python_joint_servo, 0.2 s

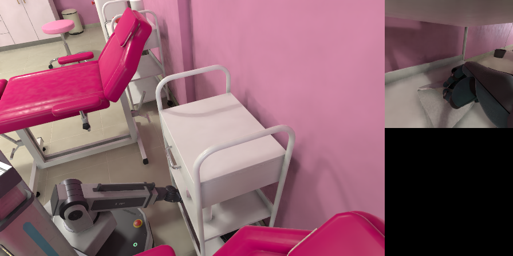R joints 36 58 22 89 26 -28, 502 -412 172, 60 -28 -75, -20 -96 20, 2, tips 16 42 119, 23 59 122, 6 58 122, -8 29 64, -17 31 56. Torso joints 60. Camera -300 -795 1453, 68 36 -63, 42 -90 -7
arm.servo_j([0.625, 1.004, 0.022, 1.559, 0.460, -0.489])
arm.gripper.move(0.002)
arm.move_thumb(0.016, 0.042, 0.119)
arm.move_index(0.023, 0.059, 0.122)
arm.move_middle(0.006, 0.058, 0.122)
arm.move_ring(-0.008, 0.029, 0.064)
arm.move_little(-0.017, 0.031, 0.056)
torso.move(0.060)

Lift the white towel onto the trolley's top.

arm.servo_j([0.579, 0.992, 0.026, 1.514, 0.640, -0.484])
arm.gripper.move(0.000)
arm.move_thumb(0.017, 0.052, 0.115)
arm.move_index(0.022, 0.051, 0.120)
arm.move_middle(0.006, 0.052, 0.119)
arm.move_ring(-0.008, 0.029, 0.063)
arm.move_little(-0.017, 0.031, 0.057)
